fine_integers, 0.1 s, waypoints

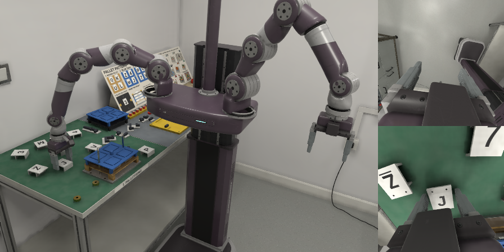R 337 -517 21, 0 0 -100, -100 -4 0, 68. L 174 528 324, 0 0 -100, 0 -100 0, 94. Base. Camera 1167 547 817, -80 -42 -43, -48 88 4
33691,-51683,2134,-22634,21751,51,6818,17386,52779,32365,31409,0,-16,9400,0,0,0

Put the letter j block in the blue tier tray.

33691,-51683,2134,-22627,21771,37,2028,17353,52831,32348,31407,0,-4,9400,107,1,4
